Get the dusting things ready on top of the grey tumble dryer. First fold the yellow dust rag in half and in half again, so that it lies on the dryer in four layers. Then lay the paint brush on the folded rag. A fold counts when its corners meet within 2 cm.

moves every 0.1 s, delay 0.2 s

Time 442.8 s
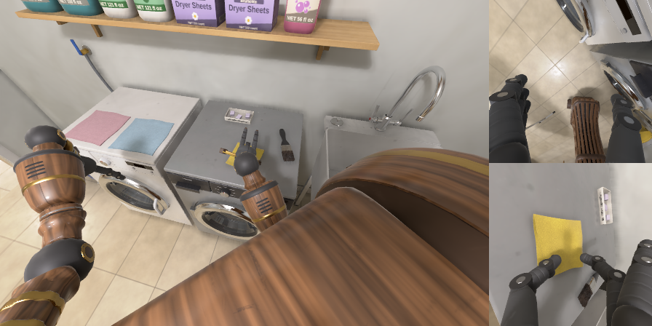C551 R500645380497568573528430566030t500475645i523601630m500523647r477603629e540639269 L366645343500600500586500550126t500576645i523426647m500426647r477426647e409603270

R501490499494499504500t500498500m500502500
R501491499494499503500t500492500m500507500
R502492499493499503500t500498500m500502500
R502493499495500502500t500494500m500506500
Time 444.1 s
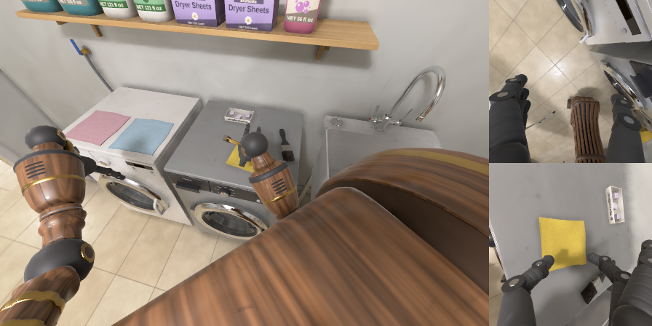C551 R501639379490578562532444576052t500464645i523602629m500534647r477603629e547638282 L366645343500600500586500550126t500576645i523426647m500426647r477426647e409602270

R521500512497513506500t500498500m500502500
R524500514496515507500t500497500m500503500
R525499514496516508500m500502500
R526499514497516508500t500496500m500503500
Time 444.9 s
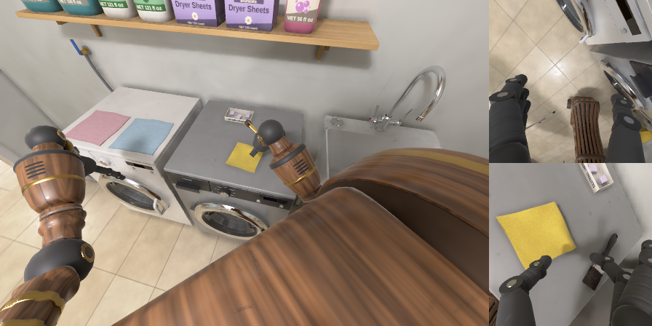C551 R520640390497582557570461560062t500459645i523602629m500539647r477603629e573629300 L366645343500600500586500550126t500576645i523426647m500426647r477426647e409603270

R526500515496516508500t500497500m500502500
R526499515496516508500t500496500m500504500
R526499515497517507500
R526500515497517507500t500496500m500504500
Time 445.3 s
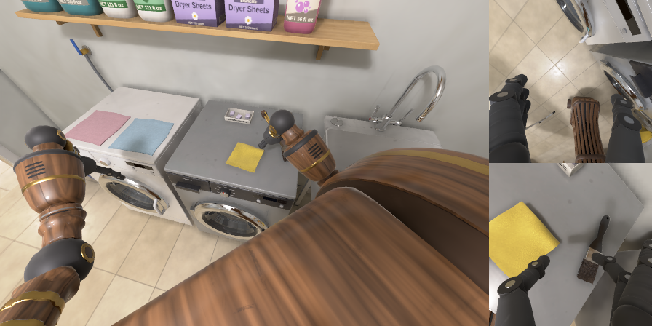C551 R532640397501586552587474542068t500456645i523602629m500542647r477603629e586620308 L366645343500600500586500550126t500576645i523426647m500426647r477426647e409602270

R526500515496516508500
R525499514496515508500t500496500m500504500
R524499513497514507500
R519499510498511505500t500497500
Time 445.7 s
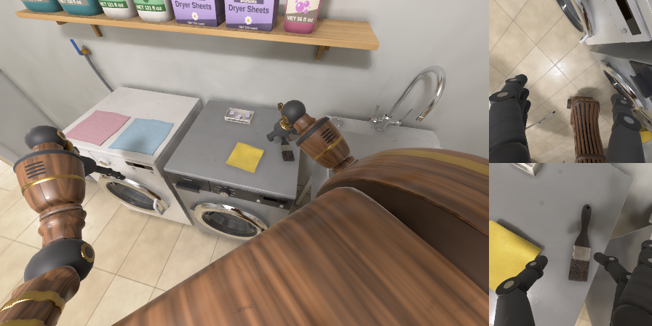C551 R542640403503588547596485522074t500453645i523602629m500546647r477603629e592613312 L366645343500600500586500550126t500576645i523426647m500426647r477426647e409602270

R512499507498508503500
R506499504499504502500m500501500
hold
hold
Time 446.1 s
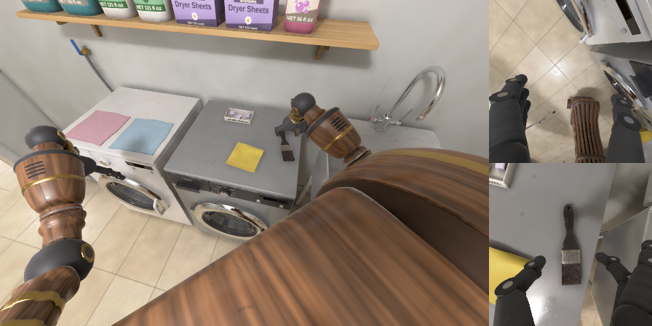C551 R550640407504591542600494505080t500450645i523602629m500548647r477603629e597607315 L366645343500600500586500550126t500576645i523426647m500426647r477426647e409603270

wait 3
R500500499
hold
R500500499
hold
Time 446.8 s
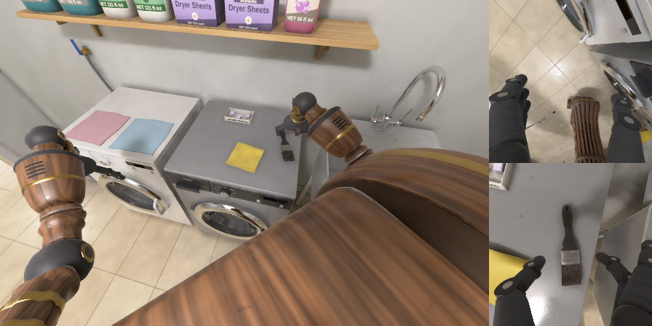C551 R551640407503591542600494504081t500450645i523602629m500549647r477603629e598607315 L366645343500600500586500550126t500576645i523426647m500426647r477426647e409602270

hold
R500506501
R500514501t500501500m500499500
R501523501t500505500i500499501m500493500r500499501
R502530501t500503500i500501500m500497500r500499500
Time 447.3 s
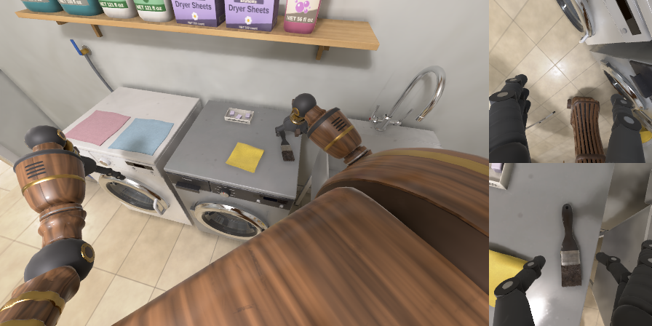C551 R551643408503591542600494504081t500450645i523602629m500549647r477603629e597608314 L366645343500600500586500550126t500576645i523426647m500426647r477426647e409602270

R502532501t500505500i500499501m500493500
R501529501t500501500i500500499m500499500
R500522500m500495500
R500516500t500506500i500499501m500488499r500501499
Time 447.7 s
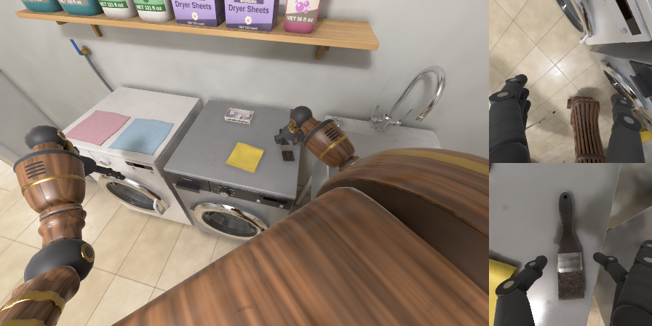C551 R551657408503591542600495504071t500454645i523601631m500543647r477598633e593614311 L366645343500600500586500550126t500576645i523426647m500426647r477426647e409602270

R500511500t500499500i500503497m500499500r500505496
R500507500t500501499m500504500r500504496
hold
Ri500503498r500504496
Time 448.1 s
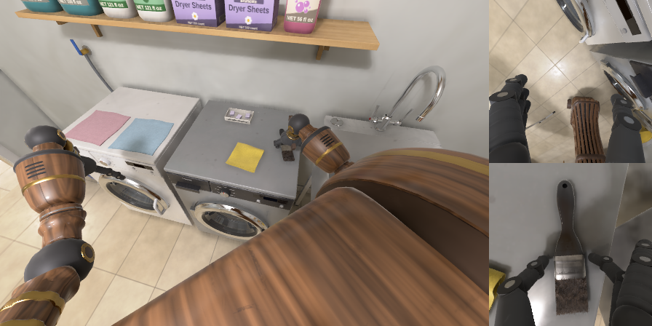C551 R551662409503591542600494504066t500455645i523599632m500539647r477599632e591616309 L366645343500600500586500550126t500576645i523426647m500426647r477426647e409603270

Rt500504500i500504497m500495500r500504496
Rt500512500m500488500
Rt500512500m500488500
Rt500512500m500490500
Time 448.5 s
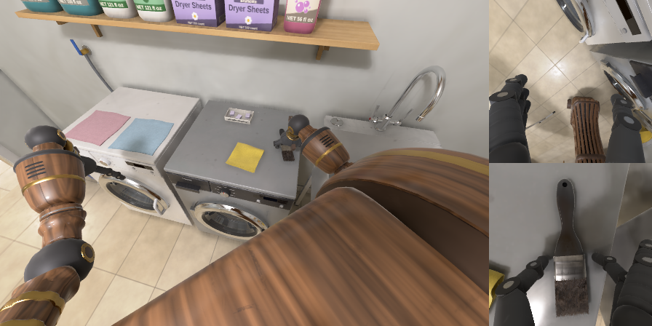C551 R551663409503591542600495504062t500458645i523602630m500538647r477598633e591616309 L366645343500600500586500550126t500576645i523426647m500426647r477426647e409603270

Rt500505500m500495500
Rt500501500m500498500
Rt500506499i500500499m500489497r500503497
Rt500512497i500497502m500480494r500499500
Rt500516496i500494505m500475492r500497503
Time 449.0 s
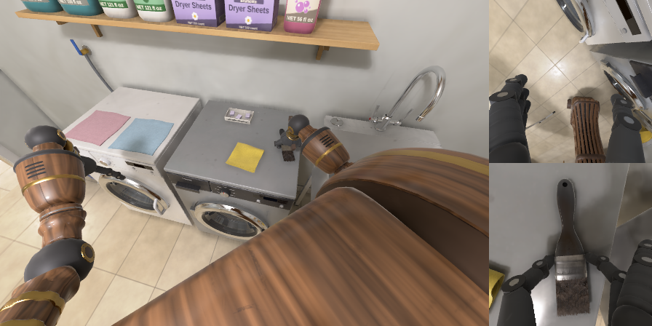C551 R551663409503591542600495504048t500466645i523601631m500531647r477598633e591616309 L366645343500600500586500550126t500576645i523426647m500426647r477426647e409603270

Rt500516496i500494504r500496503
Rt500517496i500496503m500475493r500496503
Ri500497502r500496503
Ri500499501r500496503
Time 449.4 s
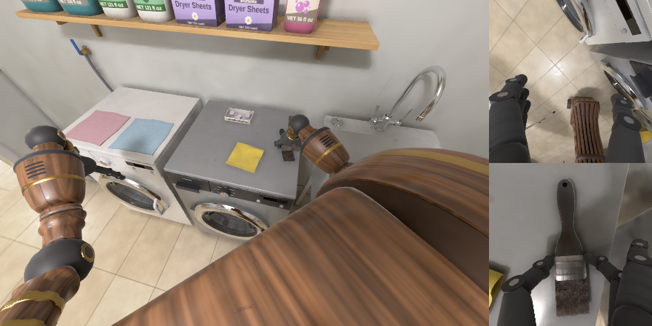C551 R551663409503591542600494504044t500467645i523592638m500529646r477593637e591616309 L366645343500600500586500550126t500576645i523426647m500426647r477426647e409603270

R500499499
R500495499
R500490500
R500482500t500517496
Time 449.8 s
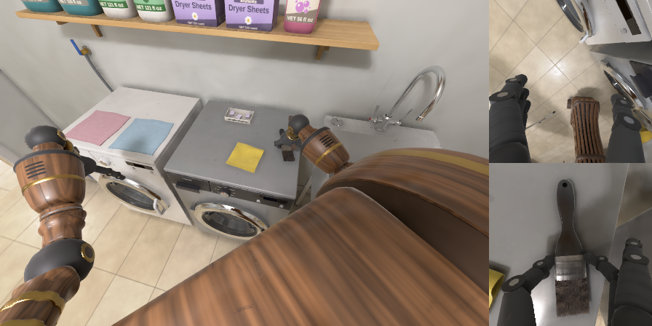C551 R551662408504591542600494504044t500467645i523589640m500529646r477590640e591616309 L366645343500600500586500550126t500576645i523426647m500426647r477426647e409603270

R499473500t500514497m500480493
R494472498t500512497m500482494
R487476495500501500500t500510498i500499500m500484495
R476484491500502500500t500508498m500486496
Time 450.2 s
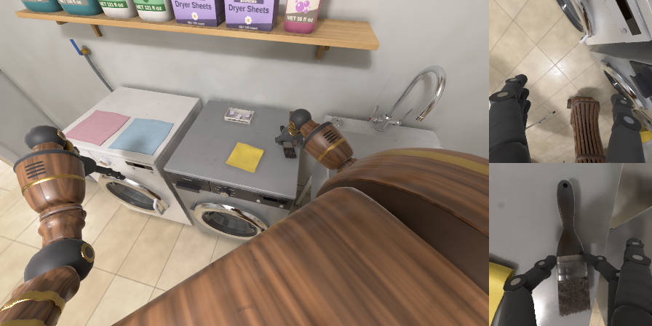C551 R551653408504591542600494504040t500469644i523589640m500527647r477589640e593613312 L366645343500600500586500550126t500576645i523426647m500426647r477426647e409602270

R465491487500502500500t500507499i500499500m500487497
R458495485500502500500i500496502m500488497
R456497484500502500500i500494503
R456497484500503500500t500506499i500494503m500489497
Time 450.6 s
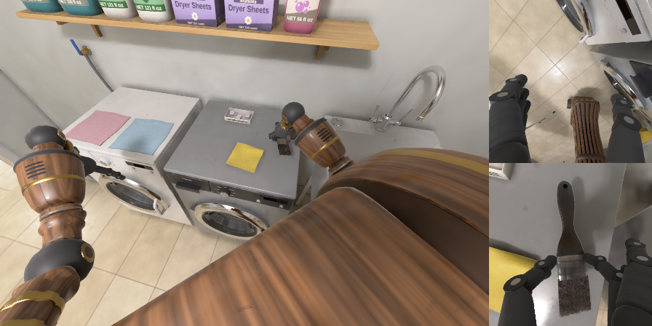C551 R538647404504591542600495501040t500469644i523588640m500527647r477589640e580620312 L366645343500600500586500550126t500576645i523426647m500426647r477426647e409602270

R456497484500503500500t500505499i500495503m500490497
R456498483500502500500i500496502m500491498
R457499484500502499500t500504499i500498501m500492498r500501499
R461501486500502500500i500500499
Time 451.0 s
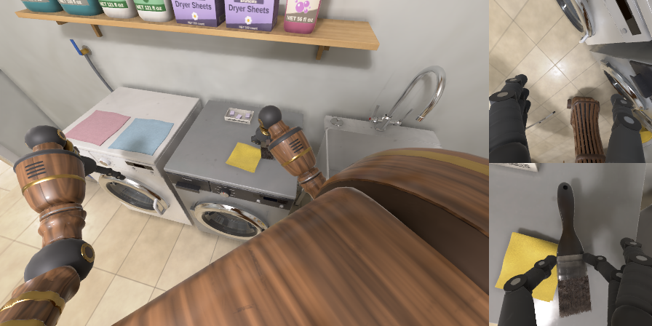C551 R519646397506591542600495497040t500469645i523581644m500527647r477589640e556630307 L366645343500600500586500550126t500576645i523426647m500426647r477426647e409602270

R467506487500502500500i500502499r500502498
R479514492i500503498
R490520496
R497521498
